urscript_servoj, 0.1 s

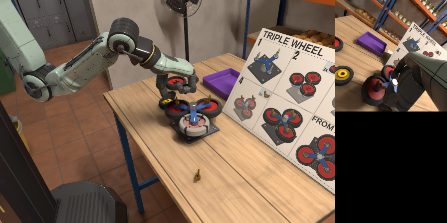R joints 27 10 113 22 -87 -29, 587 -147 958, 7 1 -100, 99 15 7, 10, tips 22 35 128, 23 77 131, 8 52 90, -14 48 80. Torso joints 705. Camera 476 -818 1377, 8 82 -57, 98 -16 -9
servoj([0.4654, 0.1757, 1.9667, 0.3896, -1.5239, -0.5056])
rq_move(233)
set_thumb([0.022, 0.035, 0.128])
set_index([0.023, 0.077, 0.131])
set_middle([0.008, 0.052, 0.090])
set_ring([-0.014, 0.048, 0.080])
set_torso([0.705])

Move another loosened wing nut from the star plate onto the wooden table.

servoj([0.4656, 0.1573, 1.9355, 0.3908, -1.4793, -0.5238])
rq_move(214)
set_thumb([0.022, 0.030, 0.129])
set_index([0.022, 0.083, 0.131])
